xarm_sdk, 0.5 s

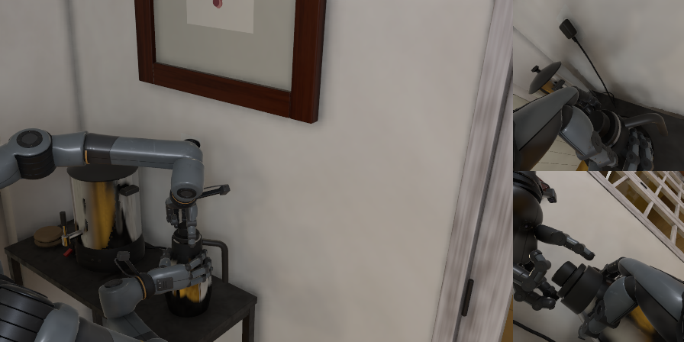R 649 -10 158, 91 41 -1, 41 -91 2, 84, tips 18 -6 124, 27 90 126, 6 97 125, -18 106 121. L 649 -7 227, 2 0 -100, -49 -87 -1, 85, tips 17 4 123, 28 -97 125, 6 -98 125, -13 -41 66. Camera -220 -898 922, 73 56 -39, 62 -79 2
right.set_servo_cartesian([649.4, -10.1, 158.5, 105.4, -88.9, 98.8])
right.set_gripper_position(740)
right.move_thumb(17.9, -6.4, 123.6)
right.move_index(27.5, 90.2, 126.0)
right.move_middle(5.6, 97.2, 125.2)
right.move_ring(-17.9, 106.2, 121.0)
left.set_servo_cartesian([648.7, -7.4, 227.0, -179.5, -1.0, -29.5])
left.set_gripper_position(756)
left.move_thumb(16.6, 4.3, 123.5)
left.move_index(28.2, -97.4, 124.7)
left.move_middle(5.6, -97.8, 124.7)
left.move_ring(-13.2, -40.7, 66.5)

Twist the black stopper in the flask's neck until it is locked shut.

right.set_servo_cartesian([650.2, -10.6, 152.5, 147.1, -89.4, 57.1])
right.set_gripper_position(609)
right.move_thumb(15.9, 30.6, 125.6)
right.move_index(30.5, 73.3, 126.0)
right.move_middle(4.6, 77.0, 123.6)
right.move_ring(-21.9, 96.0, 123.0)
left.set_servo_cartesian([651.4, -6.5, 225.4, -179.4, -0.8, -29.4])
left.set_gripper_position(757)
left.move_thumb(16.5, 4.6, 123.5)
left.move_index(28.2, -98.1, 124.7)
left.move_middle(5.6, -98.3, 124.7)
left.move_ring(-13.3, -40.8, 66.2)
